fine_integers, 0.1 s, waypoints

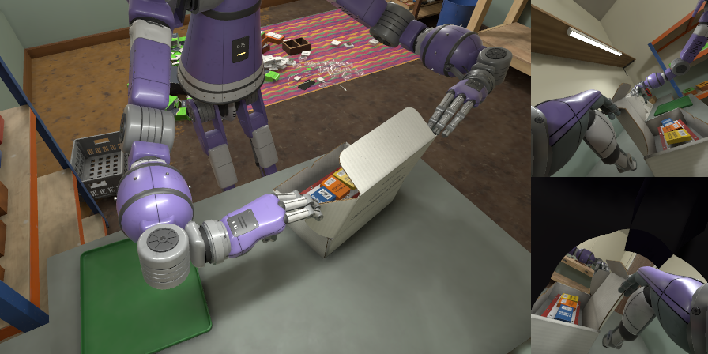R 552 -199 191, 3 68 -73, 18 72 67, 80, tips 15 0 124, 21 94 125, 4 94 125, -13 95 121. L 532 205 192, 9 -68 -72, -27 68 -68, 80, tips 15 1 124, 21 -94 125, 4 -94 126, -13 -95 121. Base. Camera 820 -409 677, -58 35 -74, 54 84 -3
55197,-19930,19131,-2829,-28717,-11297,7954,1464,-47,12422,2070,9412,12546,363,9403,12499,-1251,9543,12124,53194,20502,19236,4490,-28608,11562,8020,1509,88,12404,2081,-9436,12548,414,-9427,12554,-1269,-9524,12106,0,0,0

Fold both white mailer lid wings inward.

58045,-17343,20787,-6476,-27540,-10292,8016,1457,-107,12419,2047,9485,12534,357,9368,12501,-1245,9641,12129,56324,18383,21016,8089,-27189,10562,8042,1513,84,12405,2081,-9453,12546,385,-9439,12527,-1243,-9589,12135,-58,12,-1
